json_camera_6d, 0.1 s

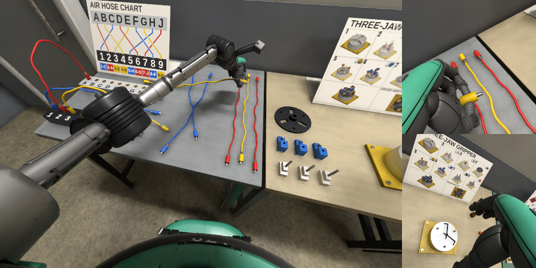R 520 -78 110, 1 57 82, 58 -68 46, 96, tips 15 -12 123, 21 106 124, 4 106 125, -13 107 122, -28 104 102. L 167 -201 619, 32 63 70, -35 77 -53, 1, tips 17 -35 106, 18 -57 108, 7 -44 63, -10 -41 58, -22 -41 52. Base. Head 5 48. Camera 473, -1 -57 -82
{"right": {"position": [0.520, -0.078, 0.110], "rotation": [-0.817, -0.469, 0.335, 0.577, -0.675, 0.460], "gripper": 0.096, "thumb": [0.015, -0.012, 0.123], "index": [0.021, 0.106, 0.124], "middle": [0.004, 0.106, 0.125], "ring": [-0.013, 0.107, 0.122], "little": [-0.028, 0.104, 0.102]}, "left": {"position": [0.167, -0.201, 0.619], "rotation": [0.877, 0.077, -0.474, -0.354, 0.769, -0.532], "gripper": 0.001, "thumb": [0.017, -0.035, 0.106], "index": [0.018, -0.057, 0.108], "middle": [0.007, -0.044, 0.063], "ring": [-0.010, -0.041, 0.058], "little": [-0.022, -0.041, 0.052]}, "base": [0.000, 0.000, 0.000], "head": [0.083, 0.842]}

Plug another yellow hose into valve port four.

{"right": {"position": [0.520, -0.077, 0.110], "rotation": [-0.817, -0.469, 0.335, 0.576, -0.676, 0.460], "gripper": 0.096, "thumb": [0.015, -0.012, 0.123], "index": [0.021, 0.106, 0.124], "middle": [0.004, 0.106, 0.125], "ring": [-0.013, 0.107, 0.122], "little": [-0.028, 0.104, 0.102]}, "left": {"position": [0.186, -0.190, 0.580], "rotation": [0.826, 0.232, -0.514, -0.504, 0.712, -0.488], "gripper": 0.000, "thumb": [0.018, -0.046, 0.100], "index": [0.020, -0.045, 0.101], "middle": [0.007, -0.045, 0.061], "ring": [-0.011, -0.042, 0.056], "little": [-0.021, -0.042, 0.051]}, "base": [0.000, 0.000, 0.000], "head": [0.083, 0.840]}
